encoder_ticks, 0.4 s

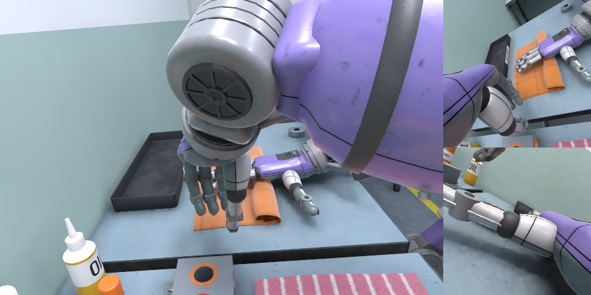R joints 76 15 -96 90 -19 -74 106, 540 54 760, 47 11 -88, 88 -5 46, 96, tips 123 3 32, 26 139 101, 4 148 107, -17 145 97. L joints 81 41 -45 73 88 -75 -52, 582 210 879, 0 0 -100, -34 94 0, 24, tips 15 -28 125, 21 -66 125, 4 -66 125, -13 -67 122. Torso joints 413. Base. Camera 564 499 1096, 5 -91 -41, -100 -2 -9
2915,2217,961,3071,1835,1201,3254,96,123,3,32,26,139,101,4,148,107,-17,145,97,2973,2518,1533,2883,3047,1192,1451,24,15,-28,125,21,-66,125,4,-66,125,-13,-67,122,413,0,0,2048

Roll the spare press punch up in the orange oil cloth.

2926,2210,957,3037,1841,1228,3268,96,123,3,32,26,139,102,4,149,107,-17,145,98,2972,2517,1533,2882,3047,1193,1450,24,15,-28,125,21,-66,125,4,-67,125,-13,-66,122,414,0,0,2048
